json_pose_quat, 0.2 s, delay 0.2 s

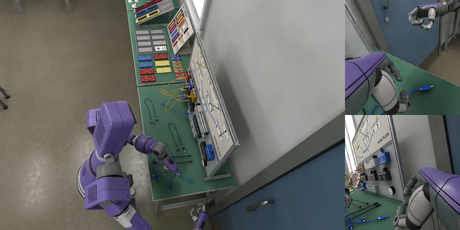R 473 -260 120, -9 86 -50, 81 35 46, 12, tips 18 28 106, 18 66 108, 6 43 74, -10 40 66. L 356 -39 82, -12 -32 -94, -86 50 -6, 12, tips 17 -28 107, 18 -66 108, 7 -44 74, -10 -41 66. Base. Camera 167 -446 1576, 17 50 -85, 98 -19 8
{"right": {"position": [0.473, -0.260, 0.120], "rotation": [0.262, -0.380, -0.780, -0.423], "gripper": 0.012, "thumb": [0.018, 0.028, 0.106], "index": [0.018, 0.066, 0.108], "middle": [0.006, 0.043, 0.074], "ring": [-0.010, 0.040, 0.066]}, "left": {"position": [0.356, -0.039, 0.082], "rotation": [0.134, 0.487, -0.856, 0.109], "gripper": 0.012, "thumb": [0.017, -0.028, 0.107], "index": [0.018, -0.066, 0.108], "middle": [0.007, -0.044, 0.074], "ring": [-0.010, -0.041, 0.066]}, "base": [0.000, 0.000, 0.000]}

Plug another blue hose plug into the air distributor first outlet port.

{"right": {"position": [0.475, -0.264, 0.120], "rotation": [0.265, -0.369, -0.784, -0.423], "middle": [0.006, 0.043, 0.073]}, "left": {"position": [0.344, -0.096, 0.048], "rotation": [0.174, 0.451, -0.869, 0.107], "thumb": [0.017, -0.029, 0.107]}}
